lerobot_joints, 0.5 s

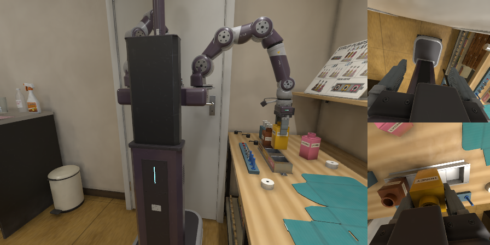R joints 95 40 28 91 0 20 -5, 26 -583 159, 0 -1 -100, -100 -1 0, 62. L joints -36 6 27 119 0 28 36, 294 19 300, 0 0 -100, 0 -100 0, 94. Torso joints 830. Base. Camera -862 -266 394, 96 19 -23, 19 -98 -1
{"right_j1.pos": 95.0, "right_j2.pos": 39.6, "right_j3.pos": 28.0, "right_j4.pos": 91.3, "right_j5.pos": -0.1, "right_j6.pos": 20.2, "right_j7.pos": -5.4, "right_grip.pos": 66, "left_j1.pos": -35.8, "left_j2.pos": 5.6, "left_j3.pos": 27.1, "left_j4.pos": 119.3, "left_j5.pos": 0.0, "left_j6.pos": 28.1, "left_j7.pos": 35.8, "left_grip.pos": 100, "t1.pos": 830.0, "forward.pos": 0.0, "left.pos": 0.0, "turn_left.pos": 0.0}

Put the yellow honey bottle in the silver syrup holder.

{"right_j1.pos": 93.8, "right_j2.pos": 37.5, "right_j3.pos": 30.3, "right_j4.pos": 95.1, "right_j5.pos": 0.3, "right_j6.pos": 16.8, "right_j7.pos": -4.4, "right_grip.pos": 43, "left_j1.pos": -35.7, "left_j2.pos": 5.6, "left_j3.pos": 27.1, "left_j4.pos": 119.4, "left_j5.pos": 0.1, "left_j6.pos": 28.0, "left_j7.pos": 35.6, "left_grip.pos": 100, "t1.pos": 830.0, "forward.pos": 0.1, "left.pos": 0.0, "turn_left.pos": 0.0}
